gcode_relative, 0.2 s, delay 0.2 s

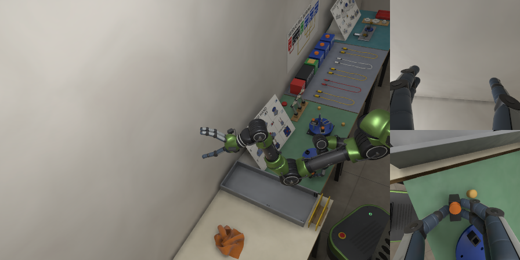R 370 229 848, 20 31 -93, 95 19 26, 15, tips 0 -17 145, 12 16 146, -12 15 147. L 451 812 1509, 55 83 13, -4 18 -98, 126, tips 0 75 145, 12 -74 147, -12 -74 146. Base. Camera -433 1137 2592, 66 -22 -72, -50 -84 -20

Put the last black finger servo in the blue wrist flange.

T1 G91 G1 X7.3 Y-10.1 Z6.2 A-3.5 B-8.0 C13.7 S0.6
